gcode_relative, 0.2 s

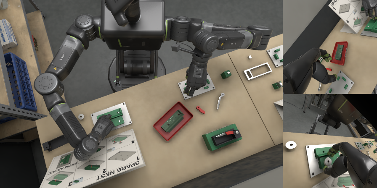R 509 -137 57, -1 1 -100, -92 39 1, 42, tips 15 19 124, 24 75 125, 6 75 125, -10 41 66, -21 40 59. L 331 247 191, 0 0 -100, -100 7 0, 52, tips 15 -13 124, 23 -80 125, 6 -81 125, -10 -41 66, -21 -39 59. Base. Camera 574 45 1009, -23 0 -97, -1 100 0

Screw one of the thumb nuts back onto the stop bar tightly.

T1 G91 G1 X-0.5 Y-0.3 Z-1.4 A0.1 B0.1 C2.8 S41.9
T2 G91 G1 X0.0 Y0.0 Z0.0 A0.0 B0.0 C0.0 S51.6
